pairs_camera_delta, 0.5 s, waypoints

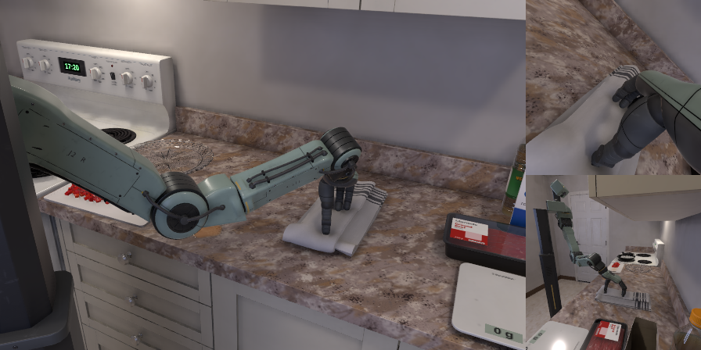R 167 100 1124, -1 90 44, 27 -42 87, 100, tips 20 -4 149, 27 116 150, 5 114 150, -16 116 145. Camera 1518, 1 -90 -43

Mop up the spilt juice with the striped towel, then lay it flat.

position x=+0 y=+12 z=+8 rotation rx=-0.2 ry=+0.0 rz=+0.0 grip=+1 thumb thumb_x=-1 thumb_y=+1 thumb_z=+0 index index_x=+0 index_y=-1 index_z=+0 middle middle_x=-1 middle_y=+4 middle_z=-1 ring ring_x=+0 ring_y=+1 ring_z=+0
